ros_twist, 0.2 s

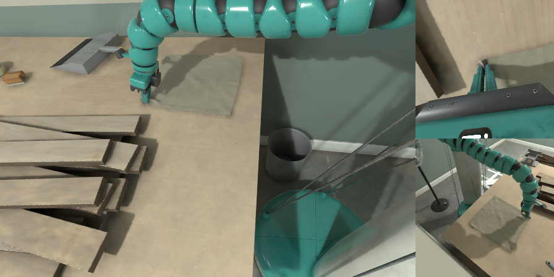R 622 353 838, 21 19 -96, 67 -74 0, 5. Camera 15 465 1318, 55 -29 -79, -56 -82 -9

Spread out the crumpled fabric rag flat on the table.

twist: {linear: {x: 0.035, y: -0.035, z: 0.109}, angular: {x: 0.02, y: -0.05, z: 0.01}}
gripper: {position: 0.004}
